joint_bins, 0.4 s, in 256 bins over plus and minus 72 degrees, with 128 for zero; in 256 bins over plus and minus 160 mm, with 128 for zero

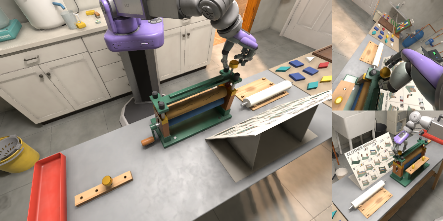R joints -36 99 152 33 -83 -64, 523 472 275, 0 0 -100, -18 98 0, 47, tips 15 16 122, 23 78 123, 6 78 123, -8 32 78, -18 32 70. Torso joints 654. Base. Camera 991 240 586, -65 -4 -76, 2 100 -7

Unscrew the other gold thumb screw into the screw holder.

124 129 98 110 149 171 128 128 128 128 128 128 128 128 128 128 128 128 128 128 128 128 128 128 128 128
